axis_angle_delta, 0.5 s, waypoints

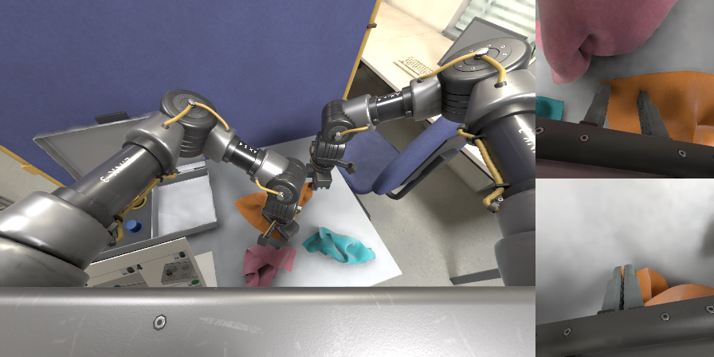R 495 -166 60, 0 0 -100, -100 0 0, 2. L 348 -36 14, 0 0 -100, 75 67 0, 36. Base. Head 0 56. Camera 121 0 670, 56 0 -83, 0 -100 0

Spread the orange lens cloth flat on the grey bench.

right position: 0.0 0.0 0.0; gripper: 0.0
left position: 0.0 0.1 -0.5; rotation: 0.00 0.00 1.00 0.3; gripper: 3.3
base: 0.0 0.0 0.0
